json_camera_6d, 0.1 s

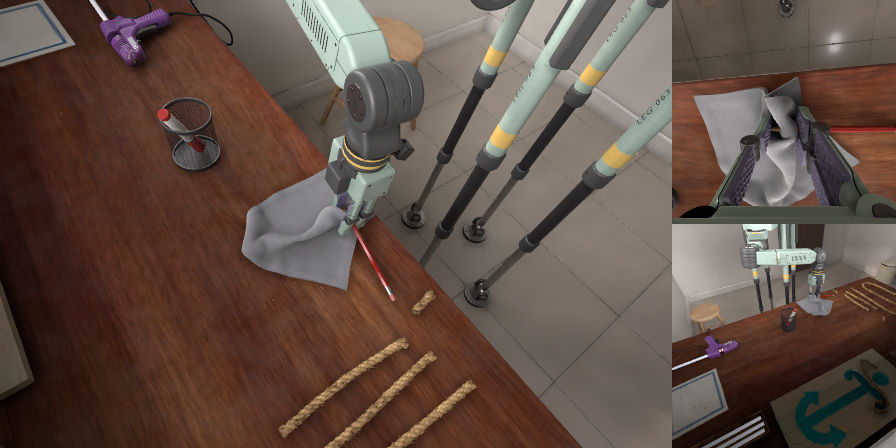R 17 -18 650, -15 51 85, 50 78 -38, 30. Camera 1312, 10 -53 -84
{"arm": {"position": [0.017, -0.018, 0.650], "rotation": [0.854, -0.370, 0.366, 0.500, 0.779, -0.378], "gripper": 0.030}}

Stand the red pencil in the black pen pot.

{"arm": {"position": [0.016, -0.017, 0.651], "rotation": [0.854, -0.370, 0.365, 0.501, 0.775, -0.387], "gripper": 0.030}}
